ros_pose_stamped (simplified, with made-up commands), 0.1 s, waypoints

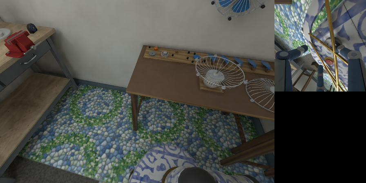R 137 89 307, 10 53 -84, -92 -26 -27, 74, tips 0 -46 146, 37 21 146, -39 23 146. Base. Camera 14 168 1399, 61 14 -78, 23 -97 0
pose: {position: {x: 0.1374, y: 0.0895, z: 0.3066}, orientation: {x: -0.786, y: 0.550, z: 0.118, w: 0.256}}
gripper: {position: 0.0739}
thumb: {thumb_x: 0.0000, thumb_y: -0.0462, thumb_z: 0.1464}
index: {index_x: 0.0370, index_y: 0.0214, index_z: 0.1460}
middle: {middle_x: -0.0395, middle_y: 0.0232, middle_z: 0.1465}
base: {forward: 0.0000, left: 0.0000, turn_left: 0.000}

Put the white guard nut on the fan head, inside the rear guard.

pose: {position: {x: 0.1438, y: 0.0659, z: 0.3062}, orientation: {x: -0.787, y: 0.549, z: 0.118, w: 0.257}}
gripper: {position: 0.0793}
thumb: {thumb_x: 0.0000, thumb_y: -0.0463, thumb_z: 0.1463}
index: {index_x: 0.0445, index_y: 0.0248, index_z: 0.1469}
middle: {middle_x: -0.0397, middle_y: 0.0233, middle_z: 0.1465}
base: {forward: 0.0003, left: -0.0001, turn_left: 0.000}
